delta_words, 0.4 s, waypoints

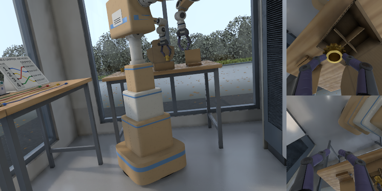R 316 10 1598, 8 99 12, -81 0 58, 21, tips 0 -19 146, 0 19 147. L 221 50 2002, 14 98 15, -73 0 68, 39, tips 0 28 145, 0 -27 146. Base. Camera 1004, -3 20 98, 99 13 0

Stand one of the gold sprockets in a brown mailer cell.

R near 1 tipaway 0 open 1i500500500 L down 13 near 9 tipaway 0 close 15t500478492i500532487
